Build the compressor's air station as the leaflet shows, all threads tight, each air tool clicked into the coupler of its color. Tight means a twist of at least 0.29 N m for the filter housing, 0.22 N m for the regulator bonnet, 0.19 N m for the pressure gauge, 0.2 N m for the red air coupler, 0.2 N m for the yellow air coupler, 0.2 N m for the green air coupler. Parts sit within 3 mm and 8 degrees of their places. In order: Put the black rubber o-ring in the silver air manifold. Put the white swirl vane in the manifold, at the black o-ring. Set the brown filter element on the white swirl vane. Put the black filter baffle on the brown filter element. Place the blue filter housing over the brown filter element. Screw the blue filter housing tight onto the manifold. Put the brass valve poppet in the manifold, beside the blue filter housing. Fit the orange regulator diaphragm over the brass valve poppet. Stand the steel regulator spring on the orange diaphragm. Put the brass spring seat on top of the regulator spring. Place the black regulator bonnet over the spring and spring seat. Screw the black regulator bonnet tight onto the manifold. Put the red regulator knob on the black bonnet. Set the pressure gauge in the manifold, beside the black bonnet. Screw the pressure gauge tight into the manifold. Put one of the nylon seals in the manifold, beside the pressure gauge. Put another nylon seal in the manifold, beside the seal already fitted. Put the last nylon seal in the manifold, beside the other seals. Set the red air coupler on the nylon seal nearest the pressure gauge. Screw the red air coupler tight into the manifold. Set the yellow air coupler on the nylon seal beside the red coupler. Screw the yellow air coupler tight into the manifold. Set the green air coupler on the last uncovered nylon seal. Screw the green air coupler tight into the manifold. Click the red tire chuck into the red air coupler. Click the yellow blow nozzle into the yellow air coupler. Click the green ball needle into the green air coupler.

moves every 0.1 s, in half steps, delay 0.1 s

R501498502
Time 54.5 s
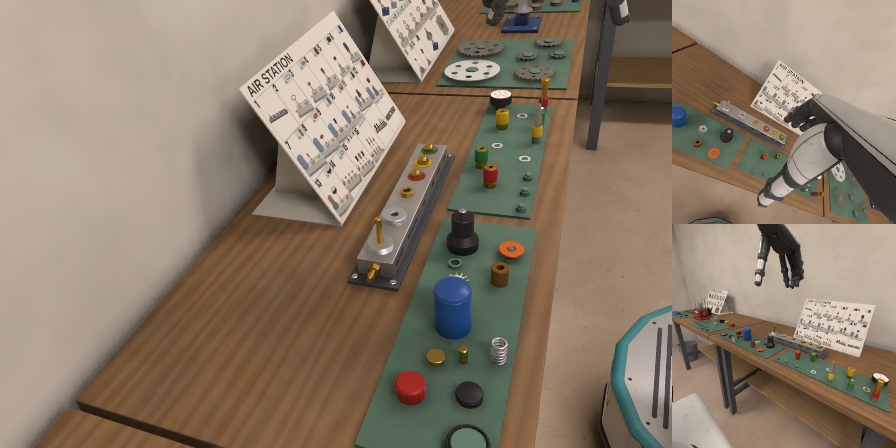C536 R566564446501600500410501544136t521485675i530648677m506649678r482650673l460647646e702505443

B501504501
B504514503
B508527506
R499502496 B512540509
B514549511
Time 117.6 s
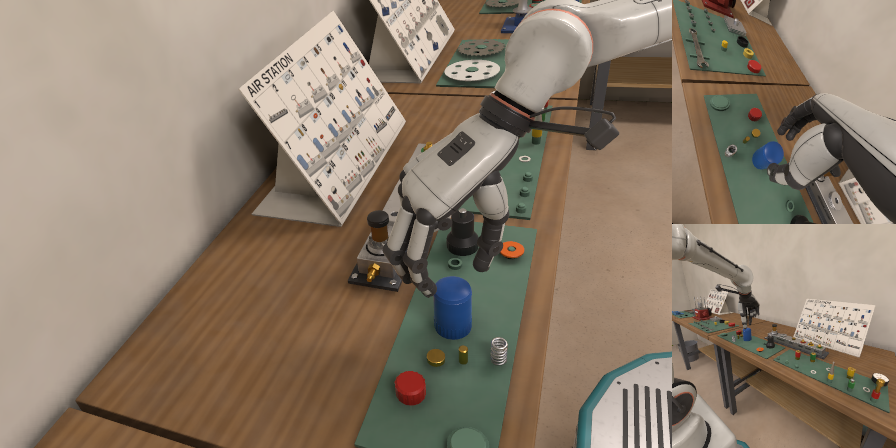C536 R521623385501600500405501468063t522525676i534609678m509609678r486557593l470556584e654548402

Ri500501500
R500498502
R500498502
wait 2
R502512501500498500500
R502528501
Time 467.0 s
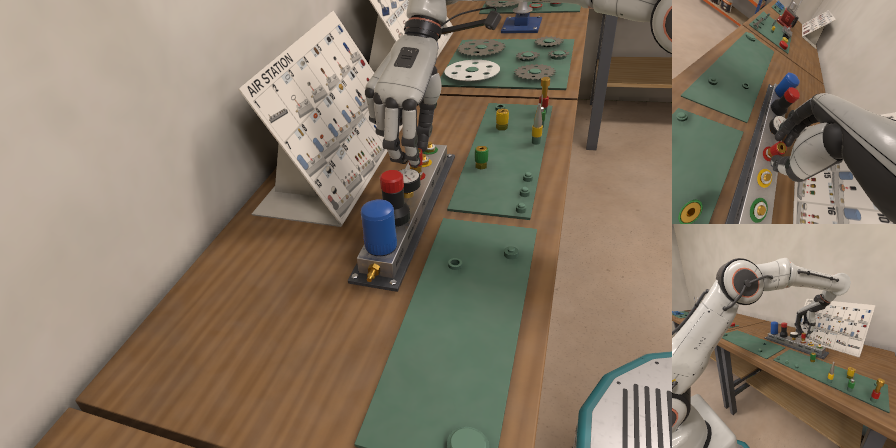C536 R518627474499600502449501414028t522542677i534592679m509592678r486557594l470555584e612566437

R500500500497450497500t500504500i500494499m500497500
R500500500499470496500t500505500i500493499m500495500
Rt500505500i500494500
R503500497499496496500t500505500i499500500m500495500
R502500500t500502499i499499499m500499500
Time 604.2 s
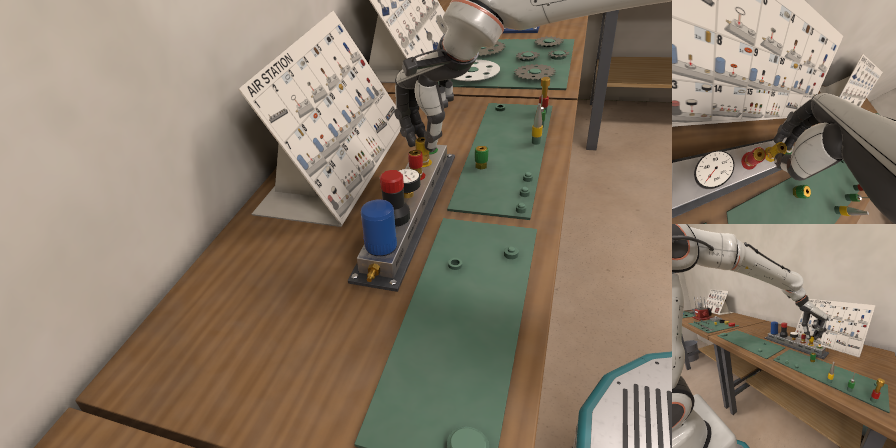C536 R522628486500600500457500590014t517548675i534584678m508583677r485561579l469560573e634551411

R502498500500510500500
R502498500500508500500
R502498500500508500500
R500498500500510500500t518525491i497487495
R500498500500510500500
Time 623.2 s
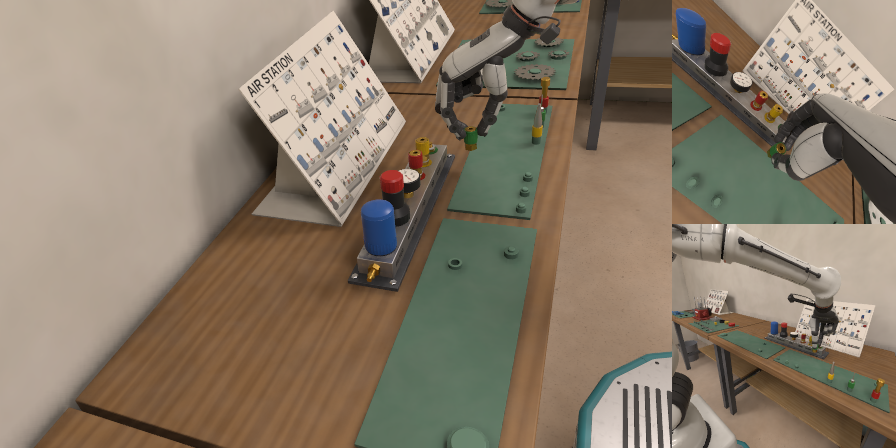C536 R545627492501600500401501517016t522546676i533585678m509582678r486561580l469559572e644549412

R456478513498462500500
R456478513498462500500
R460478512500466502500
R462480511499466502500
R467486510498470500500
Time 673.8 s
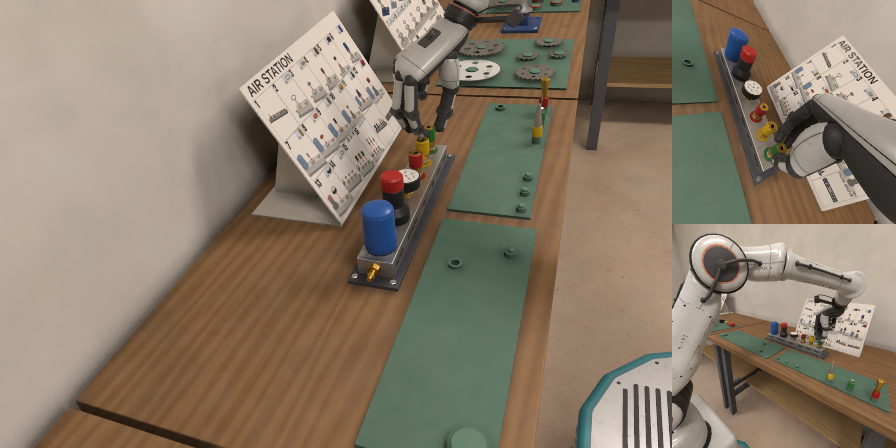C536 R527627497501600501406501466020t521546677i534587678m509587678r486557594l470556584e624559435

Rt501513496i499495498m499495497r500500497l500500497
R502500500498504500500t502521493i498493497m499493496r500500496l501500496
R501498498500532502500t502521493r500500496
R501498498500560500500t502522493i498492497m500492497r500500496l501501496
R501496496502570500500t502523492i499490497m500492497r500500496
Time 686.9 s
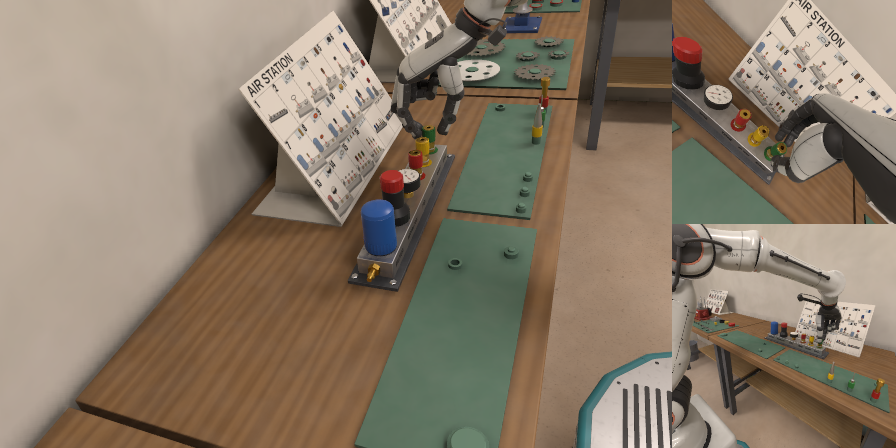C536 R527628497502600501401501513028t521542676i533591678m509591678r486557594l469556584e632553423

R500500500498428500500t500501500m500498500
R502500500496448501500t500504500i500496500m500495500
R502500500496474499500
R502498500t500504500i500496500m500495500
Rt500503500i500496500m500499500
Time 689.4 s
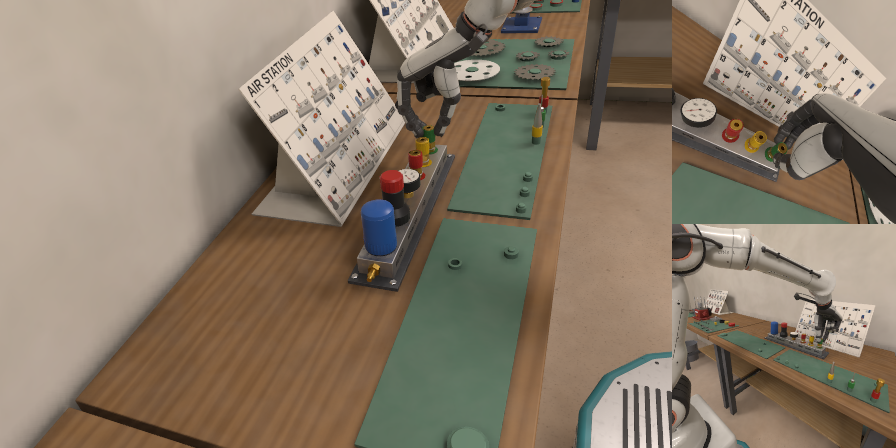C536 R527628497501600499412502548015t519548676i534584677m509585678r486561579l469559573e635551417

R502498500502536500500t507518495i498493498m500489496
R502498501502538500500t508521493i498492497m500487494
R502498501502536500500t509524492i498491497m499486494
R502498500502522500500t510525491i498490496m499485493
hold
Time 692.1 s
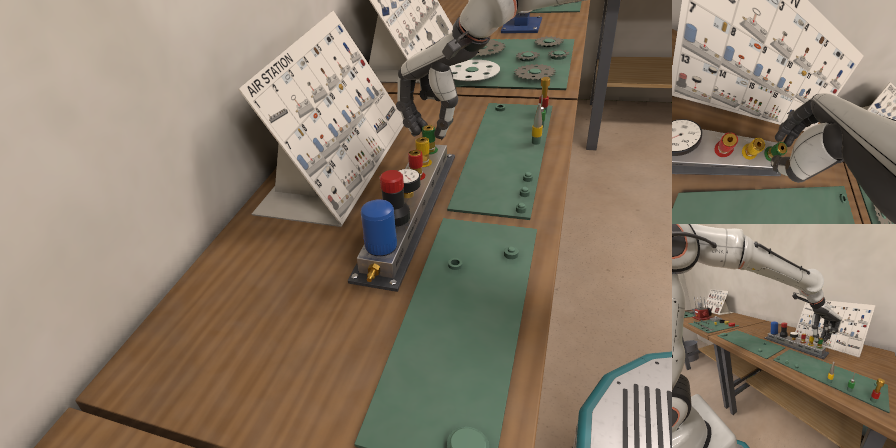C536 R527628497502600500424502565028t521542677i533591678m509592678r486558592l470556582e636551415

R502498501499448502500
R502498501499452502500
R502498500499470502500
R502498500
R502498500498500500500
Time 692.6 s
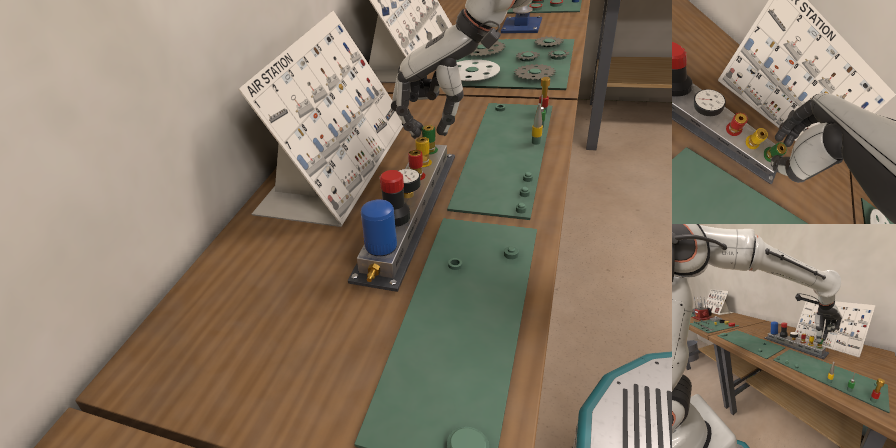C536 R527628497501600501404501528028t521542677i533591678m509592678r486557594l469556585e634552420

hold
Rt500502500i500497500m499497500
Rt500505500i500495500m499494500
Ri500495500m500494500
Rt500504500i500495500m500494500
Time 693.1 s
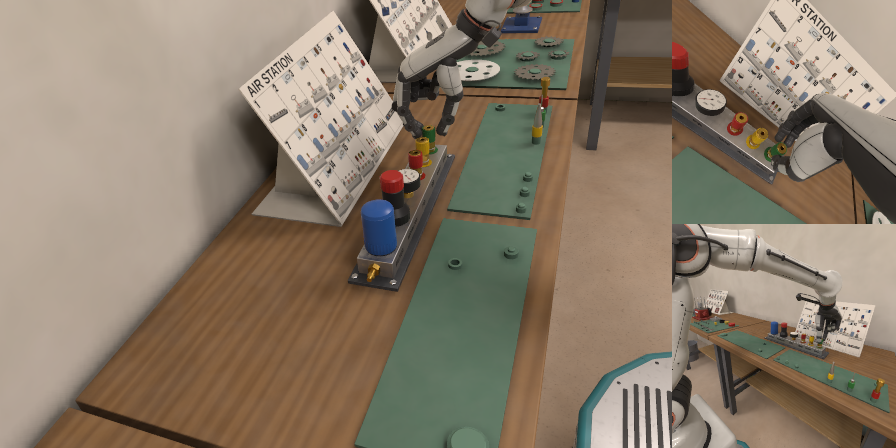C536 R527628497501600500404501528023t521544677i533589678m509589678r486557594l469556585e634552420

Rt500499500i500494500m500499500
Rt501509497i499496498m500495497r500500499l501500499
Rt502520494i498492496m500491495r500500496l501501496
Rt503528491i498488495m499487494
Rt502519494i499491497m499491496r500500496l501501496
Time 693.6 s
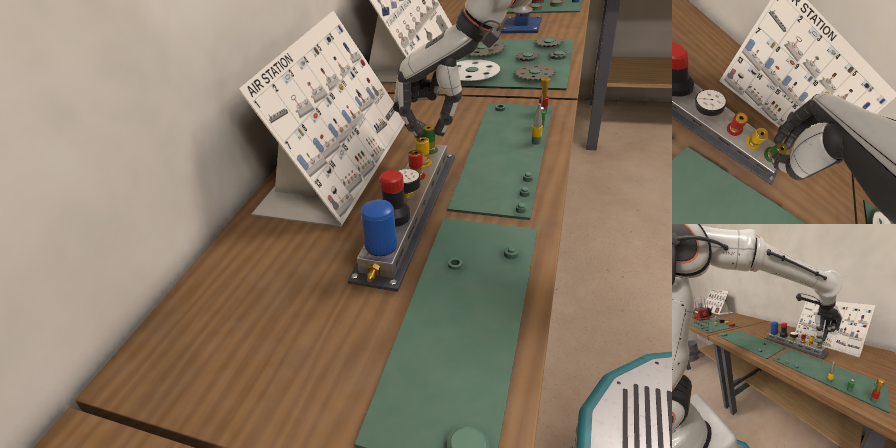C536 R527628497501600500404501528017t521547676i533585678m509585678r486557592l470556583e634552420

Rt502517495i499492498r500500496l501501497
Rr500500496l501501497
Rr500501496l500501497
Rr499501496l500500497
Rr499501496l500501497
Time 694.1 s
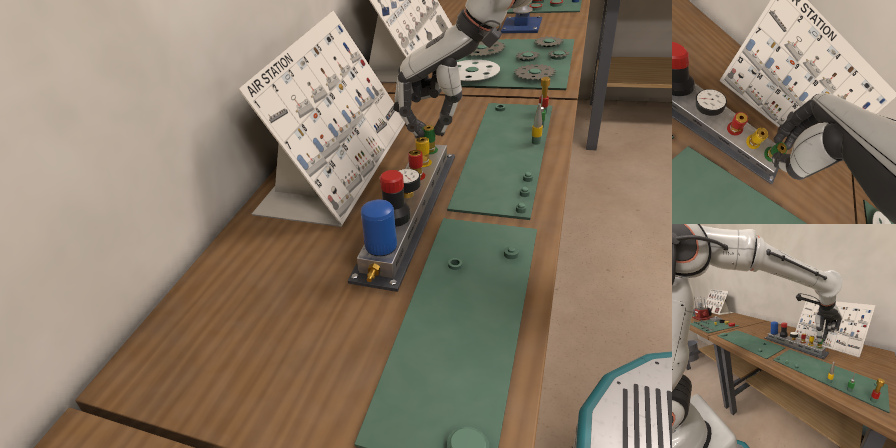C536 R527628497501600500404501528016t521548676i534585678m508585678r486557586l470558577e634552420

R502498500500502500500
R502498500500516500500r500501497l500501497
R502498500500528500500
R502498500502524500500t502518494i498491497r500502498
R502498500502516500500t503517495i498492497
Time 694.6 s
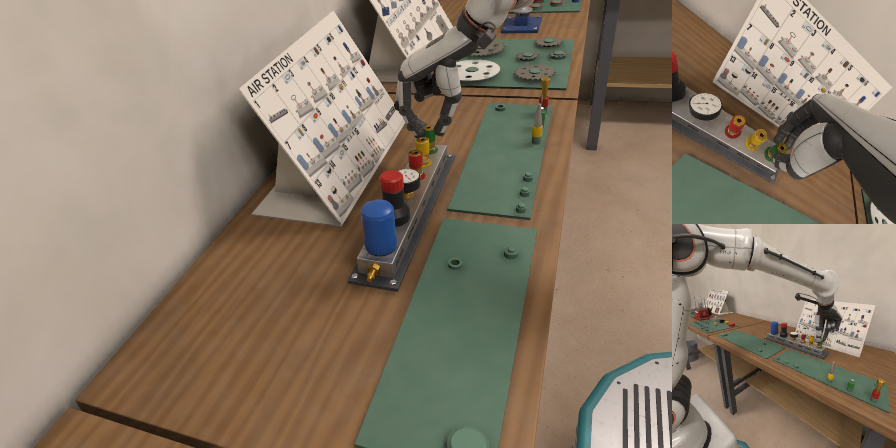C536 R527628497501600499408501538016t520548676i534585678m508585678r486558581l469559573e635552419

R500498500502512500500r499502499
R502498500500510500500t505520494i498491497m500489496
R502498500500510500500t506523492m500488495
R502498500500510500500t507525491i498489496m500487494
R502498501500510500500
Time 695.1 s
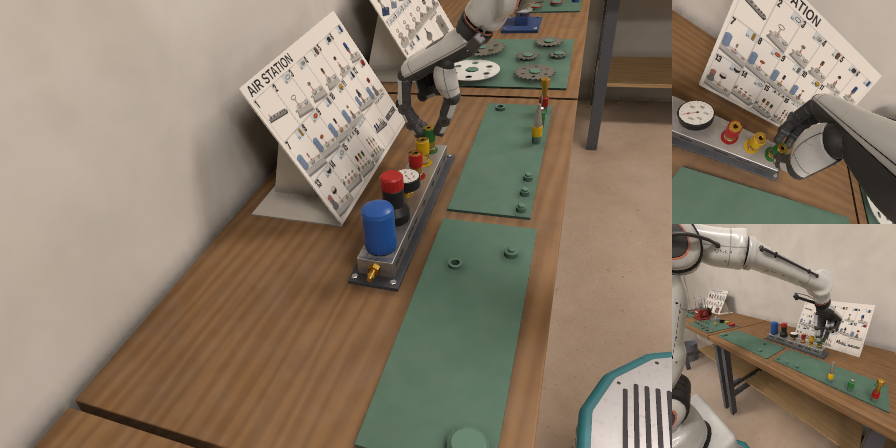C536 R527628497501600499413501549016t519548676i534584677m509586678r485560580l469559572e636551417

R502498501500510500500m499486494
R502498500502510500500
R502498500502512500500
R502498501500512500500
R502498501500510500500t509524491
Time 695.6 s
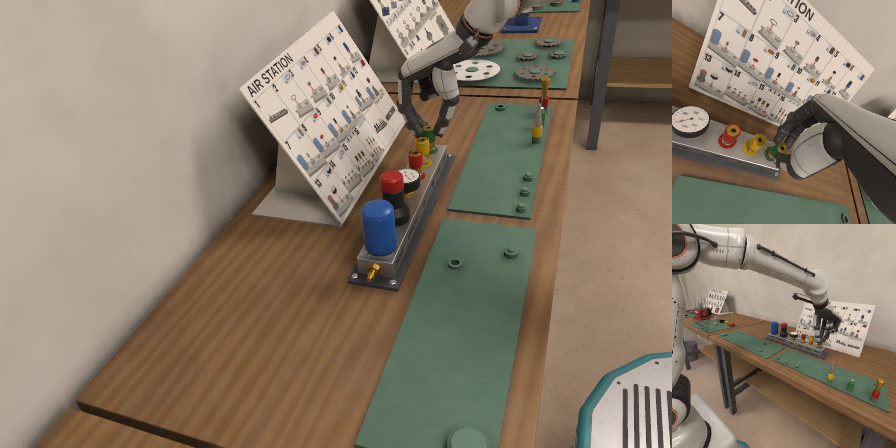C536 R527628497501600500418501557015t518549676i534583677m509586678r485560580l469559572e636551416

R502498501500510500500
R502496501500512500500t510524491
R502496501500512500500
R502496501502510500500t511524492
R502496501502510500500
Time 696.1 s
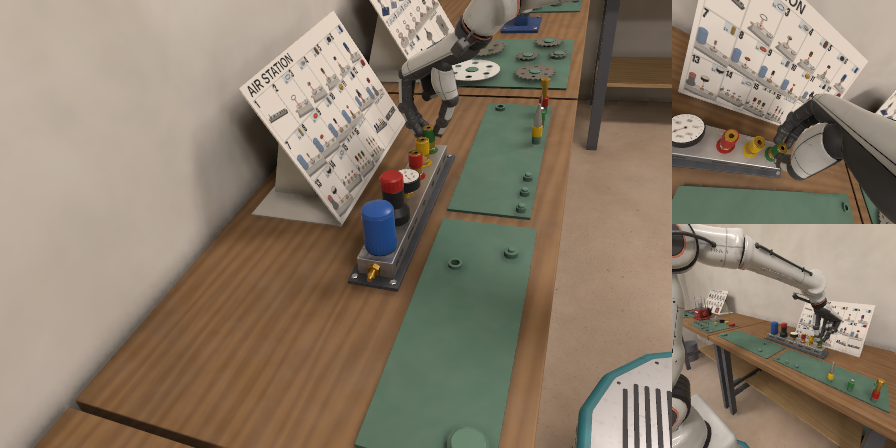C536 R527628497500600499423501564014t517549675i535583677m509586678r485560580l469559572e636551415

R502496501500512500500
R502496501500512500500t513525492i496489496
R502496501500512500500
R502496501500512498500
R503498503500512498500
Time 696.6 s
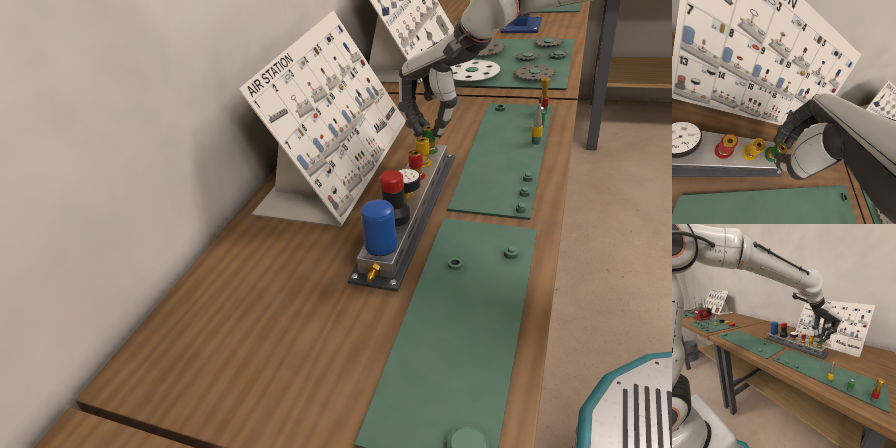C536 R527628497500600499429500571014t518549676i534583677m509586678r485560580l469559572e636551414

R503498503502512500500
R503498503502512500500t514525491
R502498501500508500500
hold
Rt515526491
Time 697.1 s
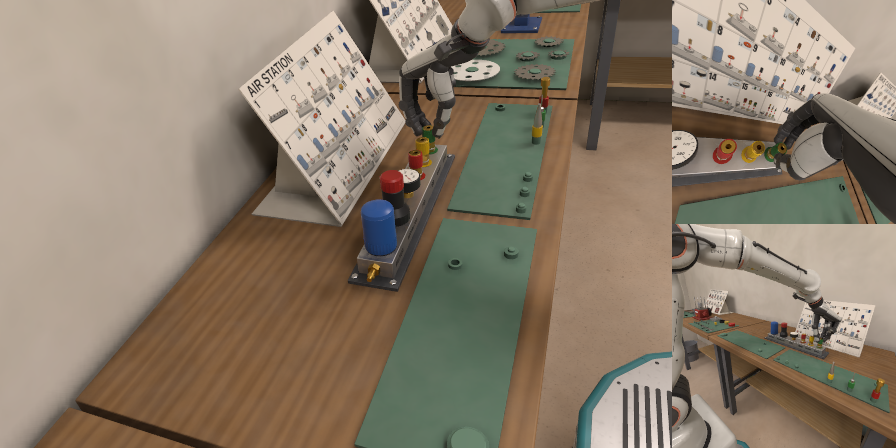C536 R527628497500600499435501576015t518548676i534584677m509585677r485560580l469559572e636551414

hold
Rt512520494i498491497m499490496
Rt504507498i499497499m500497499
Rt500499500i500501500m500501500
Rt500499500i500501500m500501500
R502498500t500499500i500502500m500502500
R502498500500502500500t501498500i500502500m500502500
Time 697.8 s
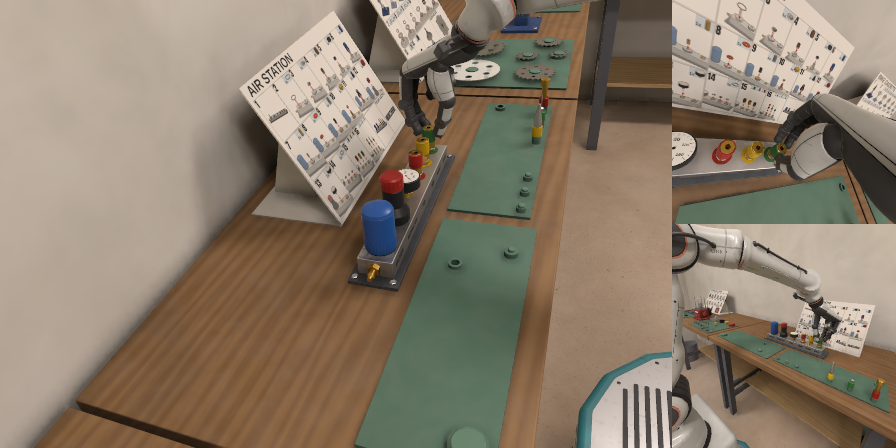C536 R527628497500600499436501577019t517546676i534586678m509586678r485560580l469559572e636551414

Rt501495500i500506500m500506500r500499502l500499502
Rt503494500i500506500m500506500r501496504
Rr500498508l501497507
Rt502498500r500499506l501499504
Rr500500504l502497505
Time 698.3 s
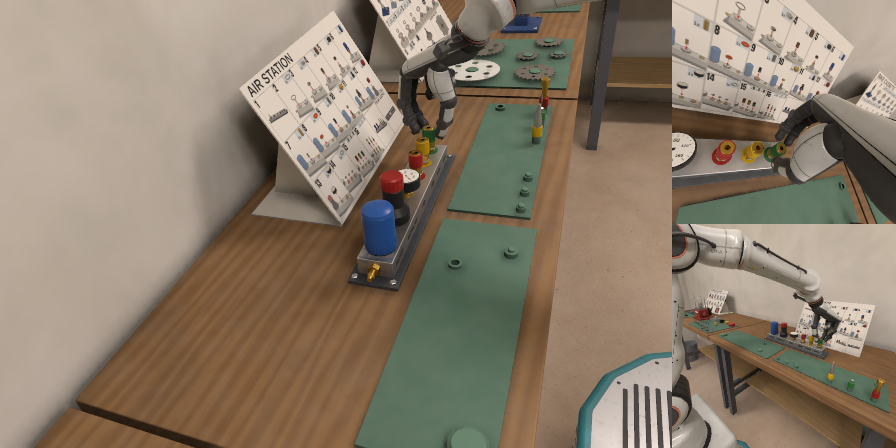C536 R527628497500600499436501577032t520539676i534593678m509593678r486557586l469557577e636551414

Rt501500500r500500503l501498504
Rr500500503
Rr500500503l500500503
R502496500r500500503
R502488500r500500503l500501502
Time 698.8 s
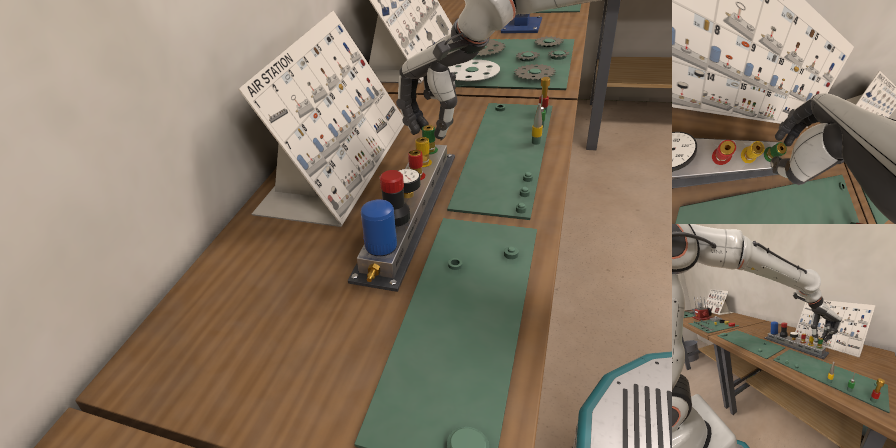C536 R527628497500600499436501577032t521539676i534593678m509593678r486557591l470554583e636551414

R501478498
R502470500
R502468500
R502480500
R502492500
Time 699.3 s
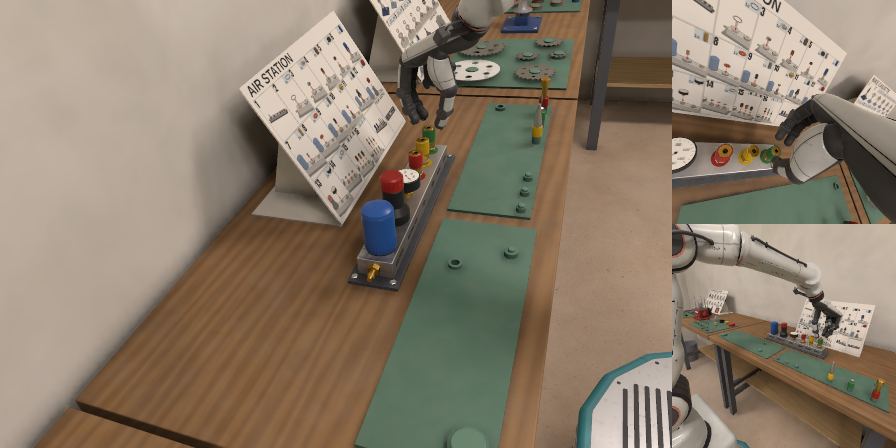C536 R527622497500600499436501577032t521539676i534593678m509593678r486557594l469555584e636551414

hold
hold
R514498507500496500500t500498500i500502500m500502500
R531498517500494500500
R553496532500490500500
R570494543498486500500
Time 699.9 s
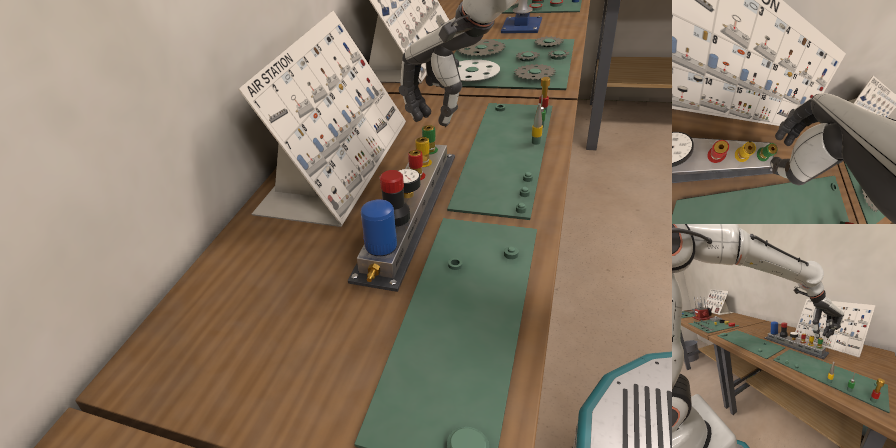C536 R530622499501600500434501575035t521538676i534594678m509595678r486557594l469555584e638550413

R585492551498484500500
R592494558500482500500
R597494561500480500500
R595494559500480500500
R592494558500482500500
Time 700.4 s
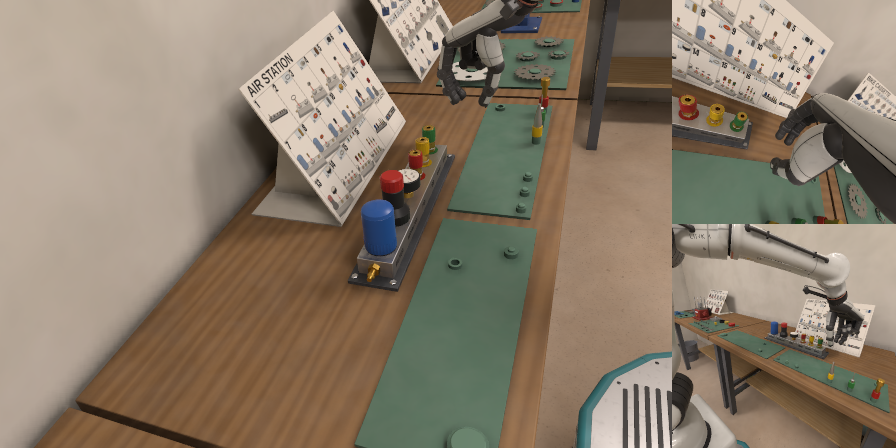C536 R552620513500600499423501564036t521537676i534595678m509595678r486557594l469555584e644550414

R592496558500482498500
R597496559500480498500
R595496559500480498500
R592496558500482498500
R589496554500482498500
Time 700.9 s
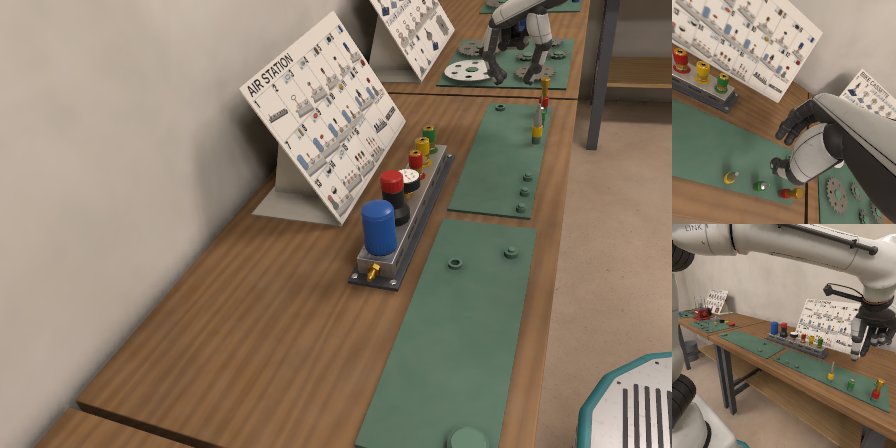C536 R577619529500600499413500549036t521537676i534595678m509595678r486557594l469555584e645551421

R572496544500484498500
R558498535500488498500
R536510522
R519520512500498498500
R507516502
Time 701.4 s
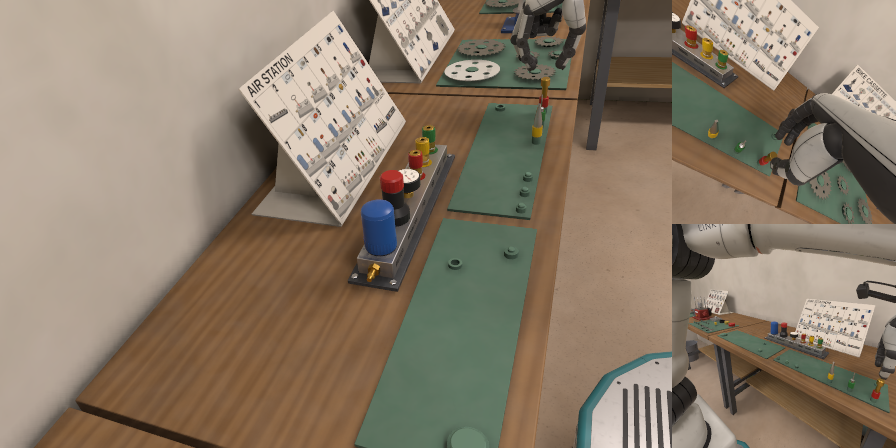C536 R595619540500600499407500537036t521537676i534595678m509595678r486557594l469555584e647554432

hold
R500498498501500498500
hold
hold
hold
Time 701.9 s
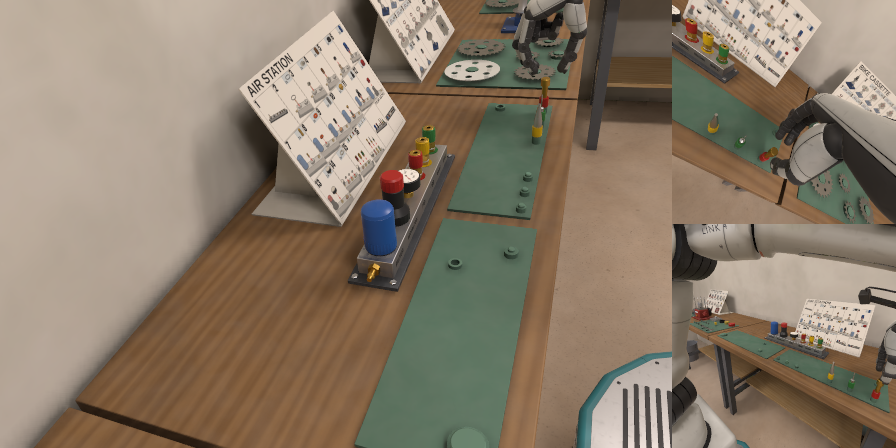C536 R596622541501600499407501537036t521537676i534595678m509595678r486557594l469555584e647554432

hold
R499498496
hold
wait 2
R500514500
R500530500
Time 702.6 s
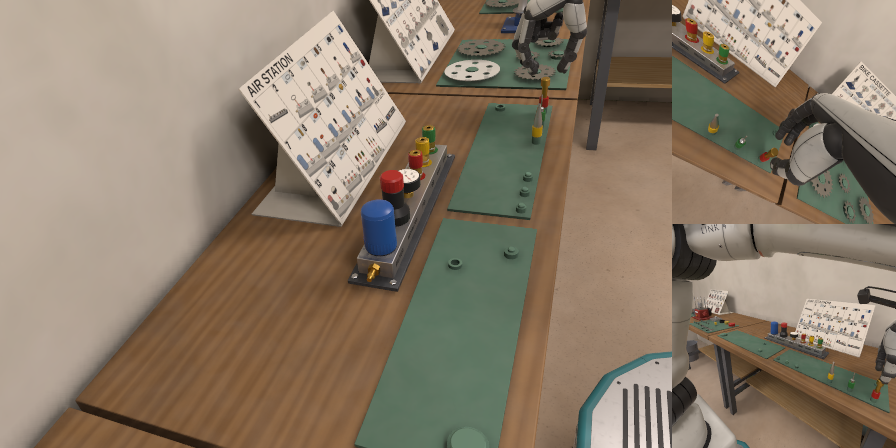C536 R596621541501600499407501537036t521537676i534595678m509595678r486557594l469555584e647554432

R500546498
R501554498
R501558498500498502500
R500552498
R500538498
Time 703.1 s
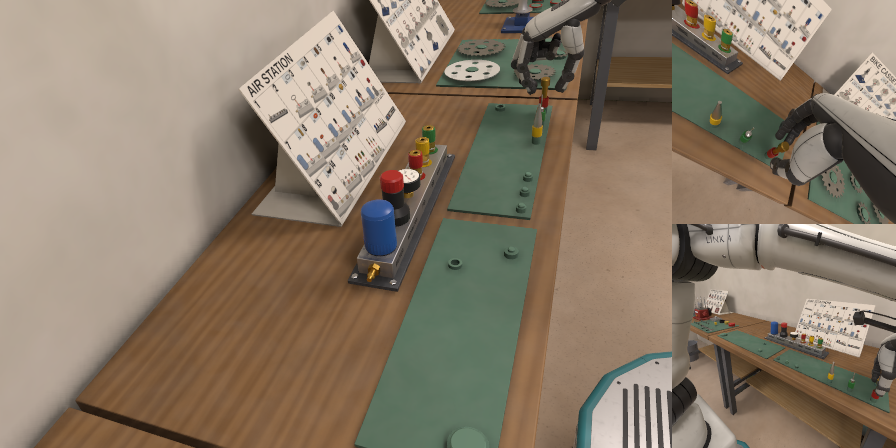C536 R596634541501600499407501536036t521537676i534595678m509595678r486557594l469555584e647554434

R500522498
hold
R501502498
hold
hold
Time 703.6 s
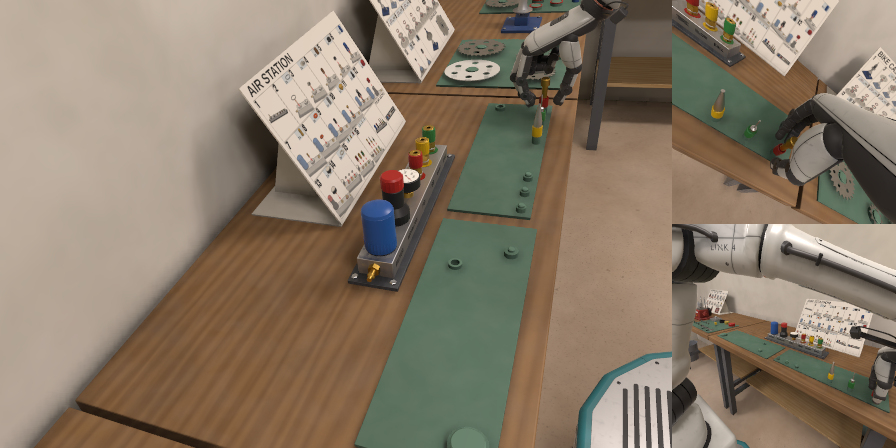C536 R596640541501600499407501536036t521537676i534595678m509595678r486557594l469555584e647555434

Rt501502500i500498500m500497500
Rt501504500i500496500m500495500
Rm500495500
Rt500503500i500496500m500495500
Rt500502501i500496500m500495500
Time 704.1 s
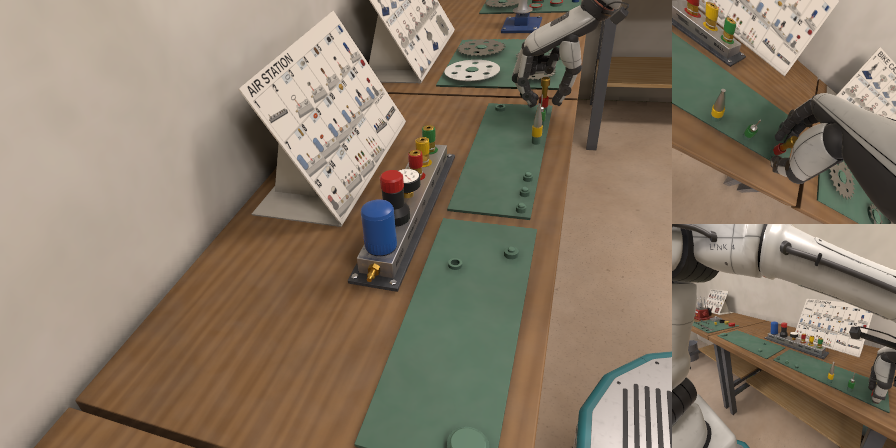C536 R596640541501600499407501536028t522541676i534591678m509590678r486557594l469555584e647555434

Rt500502501i500496500m500495500
Rt500503500i500496500m500495500
Rt500505500i500496500m500495500
Rt500505500i500496500m500495500
Rt500505500i500496500m500495500
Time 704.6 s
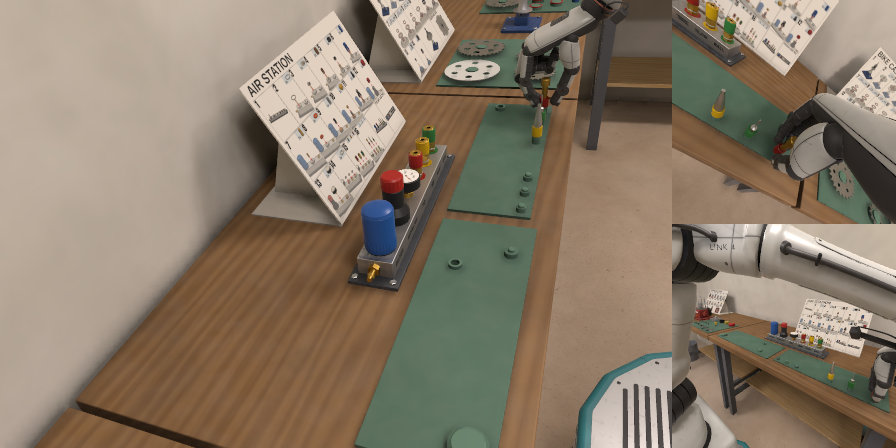C536 R596640541501600499407501536016t522546677i534585678m509582678r486557594l469555584e647555434

Rt500505500i500496500m500499500
Rt500500499i500495500m500500499
Rt500502499i499500500m500497499
Rt500508498i499498499m500494498r500500499l501500499
Rt501513497i498496498m499493497r500500496l501501496
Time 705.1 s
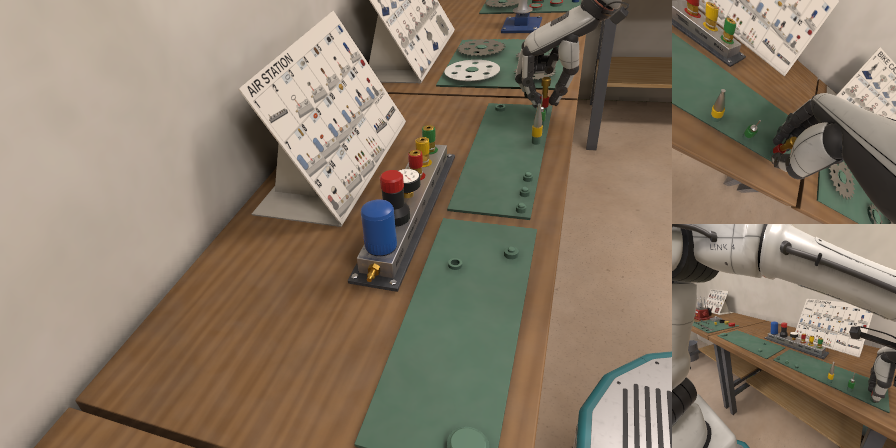C536 R596640541501600499407501536013t522547677i534582678m509581678r486557594l470555584e647555434

hold
Rt500511497r500500496l501501496
Ri499495498m500494498r500500496l501501497
Rr500500496l501501497
Rr500501496l500501497
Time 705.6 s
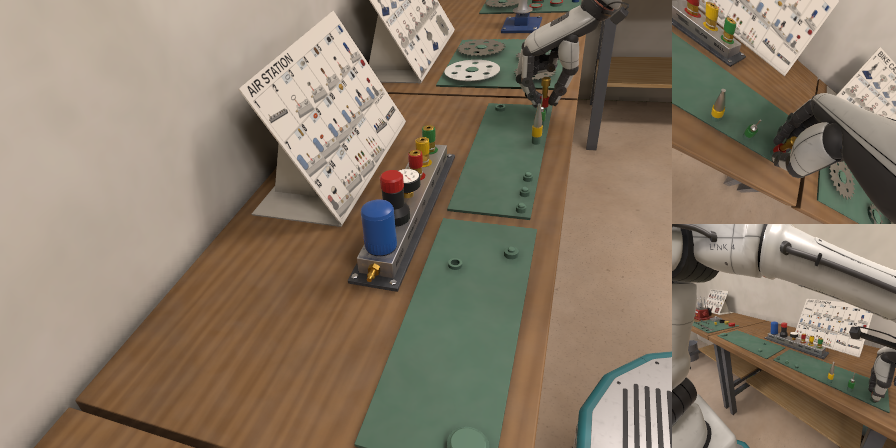C536 R596640541501600499407501536010t522549677i533581678m509580678r486557587l470557578e647555434

R500496498r500501496l500501497
R500486500
R500472500t500512496r499501496l500501497
R500464500
R500462498r499501497l500501498
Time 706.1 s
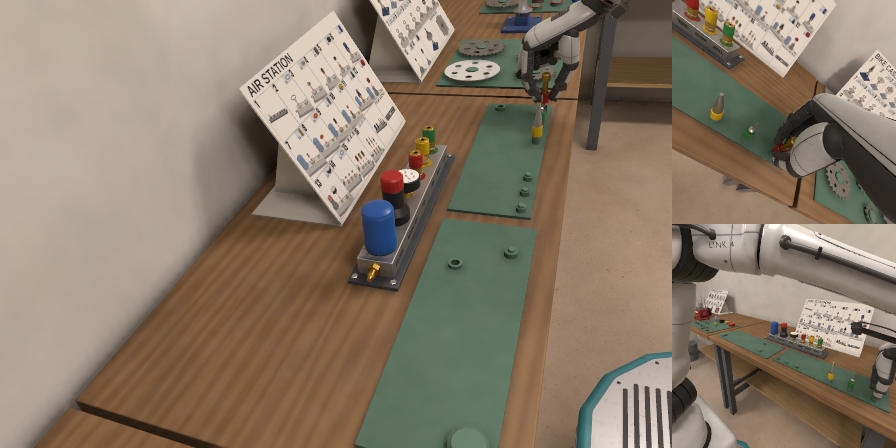C536 R596636541501600499407501536010t522549676i533582678m509580678r486559582l470559574e647555434

R500476498t499512497i499494498m500493497r500502498l500501499
hold
Rr500502499
Rt499513496
R501496498
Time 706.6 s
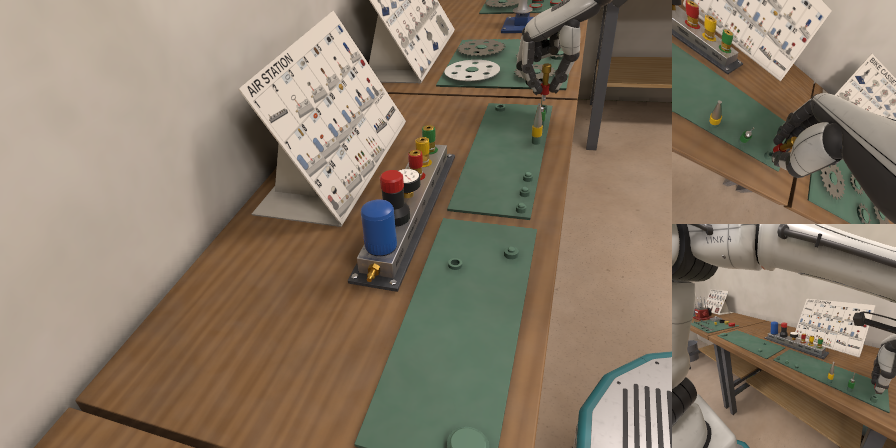C536 R596633541501600499407501536010t522549677i534581678m509580678r486561579l469560572e647554433

R500484498t499514496
R497468495m499492496
R481458482i499493498
R465458467
R447470453
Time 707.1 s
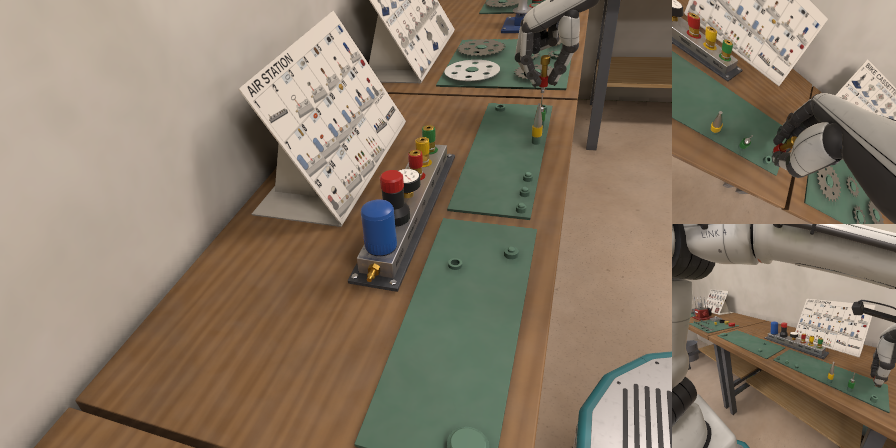C536 R593626538500600499407501536009t522550677i534581678m508580678r486561579l469560572e647554432

R437482443
R427488435
R422488433
R422488433500500500500
R419488429
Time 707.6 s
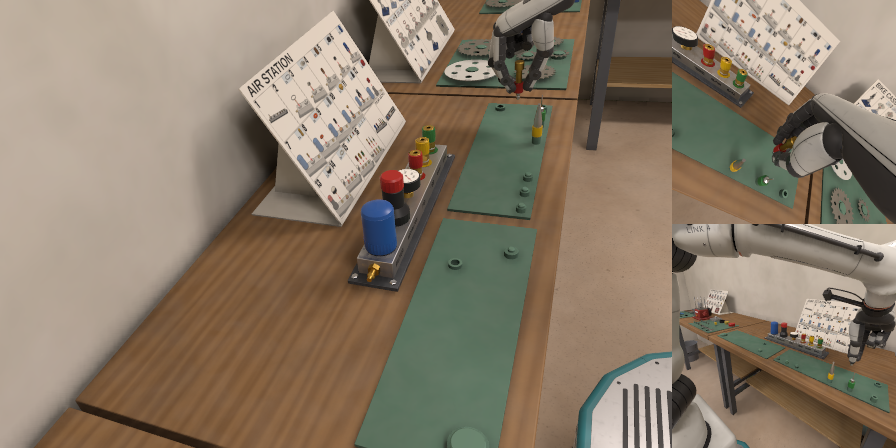C536 R575622522501600499407501536009t522550677i534581678m508580678r486561579l469560572e645551421

R421488431
R423488430
R421488431
R424490432
R421490429
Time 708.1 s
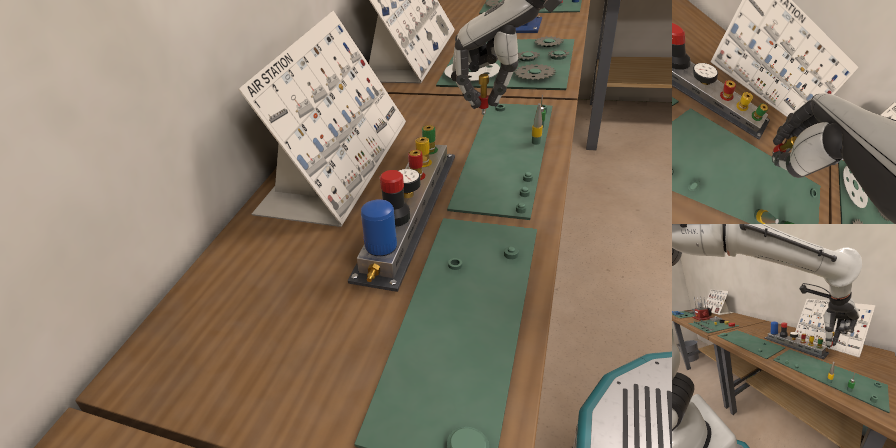C536 R553619504502600499407502536009t522550677i534581678m508580678r486561579l469560572e645549413

R423488430
R424488434
R422488433
R424490432
R429490437
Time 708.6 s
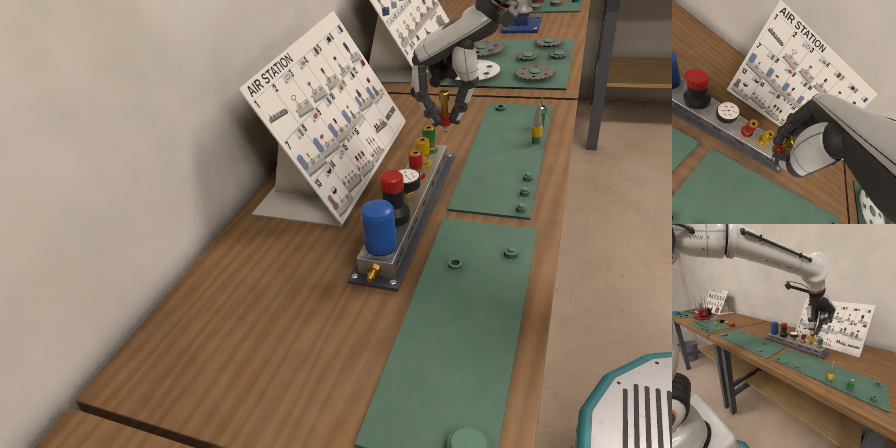C536 R531617485502600500407502536009t522550677i534581678m508580678r486561579l469560572e643549411

R440490447
R453494460
R473506476
R488516486
R497514495
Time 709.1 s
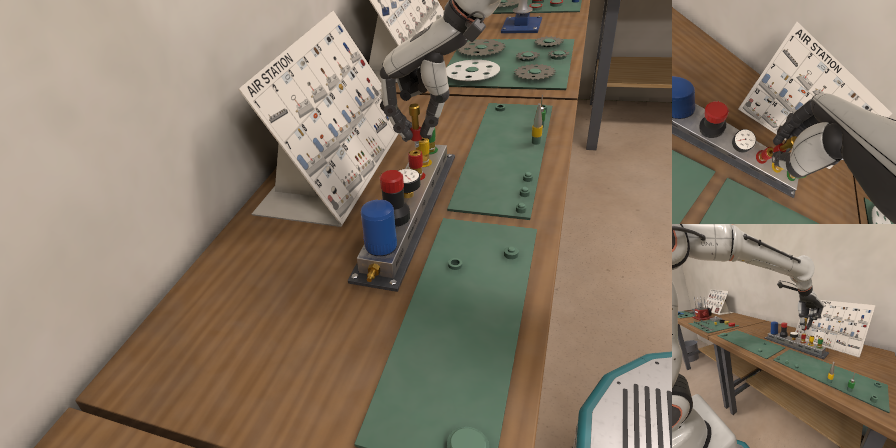C536 R518617474502600500407502536009t522550677i534581678m508580678r486561579l469560572e638550411

hold
hold
hold
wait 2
R502498501
hold
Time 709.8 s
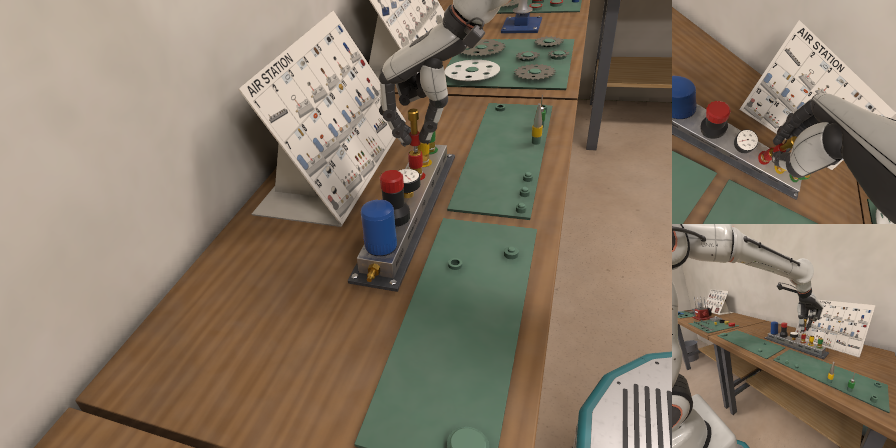C536 R518618474501600499407501536009t522550677i534581678m508580678r486561579l469560572e638550411

R502498501
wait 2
R502500500
R502502500
R502506500
R502508500
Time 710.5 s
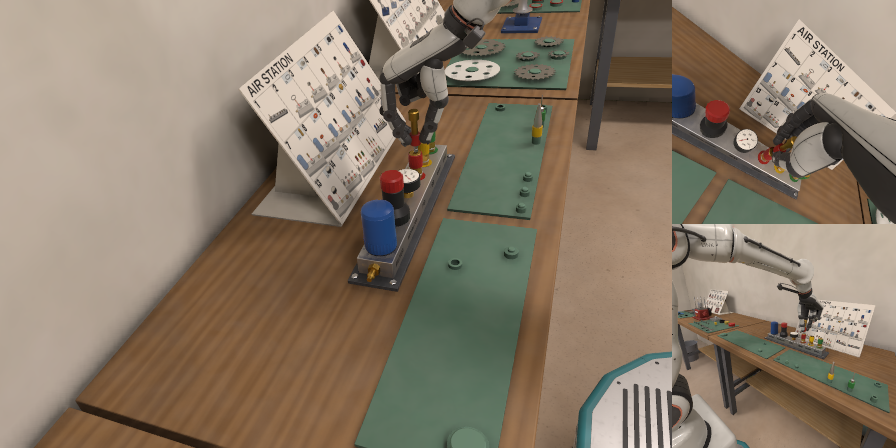C536 R518619474501600499407501536009t522550677i534581678m508580678r486561579l469560572e638550411

hold
R501502498t498514495m500493497
hold
hold
R502508500t500517495i498492497m500491496
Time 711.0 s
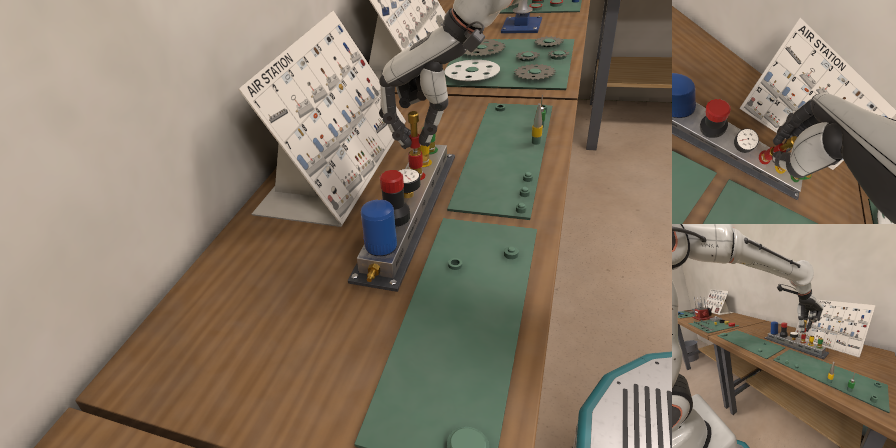C536 R518620474501600499407501536009t521550676i534581678m509580678r486561579l469560572e638550411

R502514500t501525492i497489496m499487494
R502518500t501526491i497488496m499486494
R502520500
R502520500i498488495
R504524499
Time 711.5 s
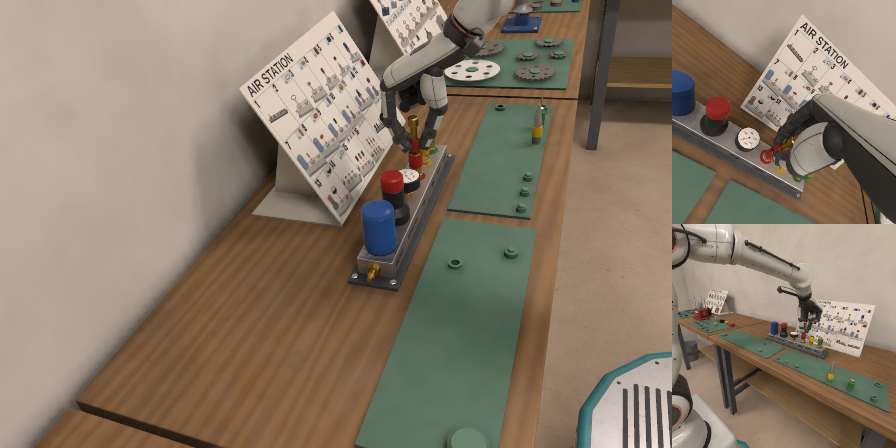C536 R518622474500600500407501536008t521551676i533580678m508580678r486561579l469560572e638550411

R504524499
R502518500
R502510500
R502502500
R502496500
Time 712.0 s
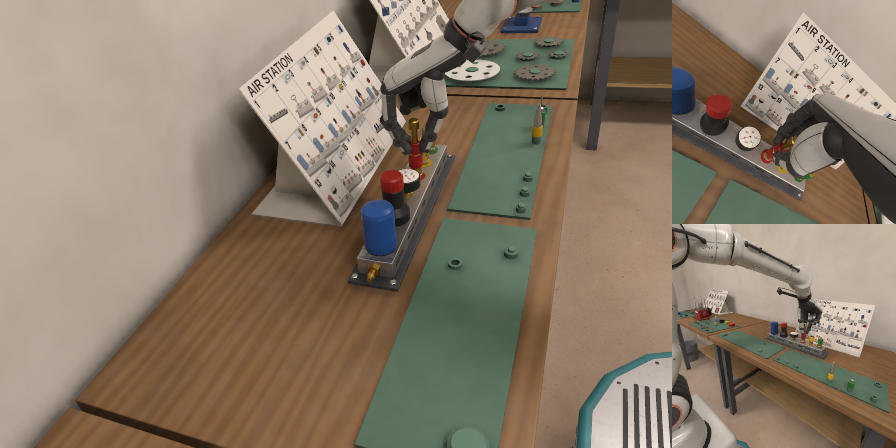C536 R518623474500600500407500536008t521551676i534580677m508580678r486561579l469560572e638550411

R502490500
R502490500
R502490500
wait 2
Rt500513496i499494498m500493497
Rt500499500i499500500m500499500
Ri500501500m500501500
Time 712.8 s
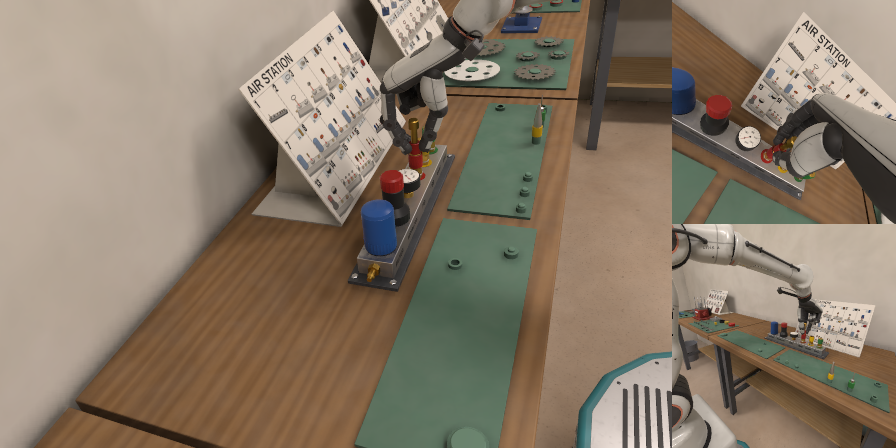C536 R518623474501600499407501536009t521550676i534580677m508580679r486561579l469560572e638550411

Rt500499500i500502500m500501500
Rt500499500m500502499
Rt500498500i500502500m500502499
Rt500492500i500508500m500510499r500498505l501497503
Rt500494500i500508500l500498504
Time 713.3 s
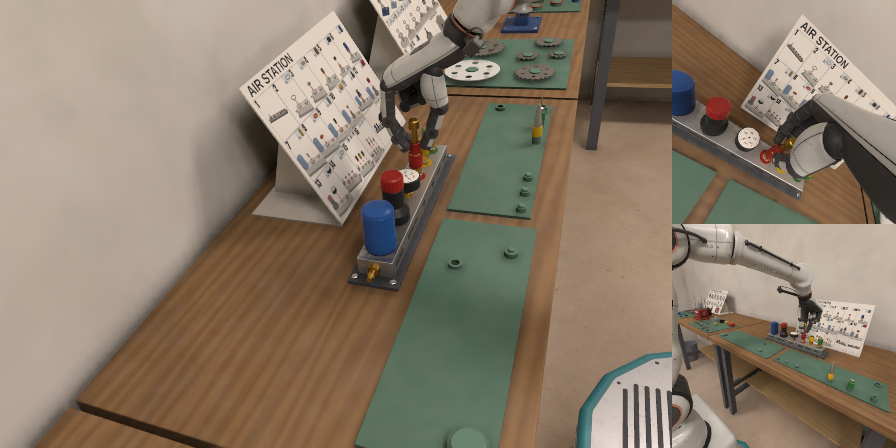C536 R518622474501600499407501536015t521547677i534583678m508583679r486561579l469560572e638550411

Rt500497500i500505500m500506500r500496506l501497508
Rm501500500r500498507l500499505
Rr500499506
Rr500501505l501500502
Rr500500503l501500502
